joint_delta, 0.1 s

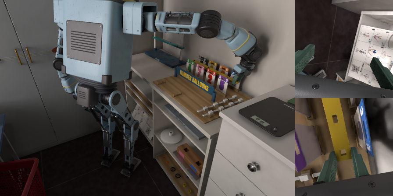R joints 10 96 -37 57 -40 61 70, 266 -748 873, 15 21 -97, 83 -56 0, 28. L joints 1 25 -48 46 -138 -22 -114, 132 297 441, 55 -22 -80, 66 -48 58, 110. Torso joints 474. Base. Camera -876 -774 1435, 73 40 -55, 47 -88 -3

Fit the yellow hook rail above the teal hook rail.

R505577454597562463512472 L500500499499500500501500 B500500500
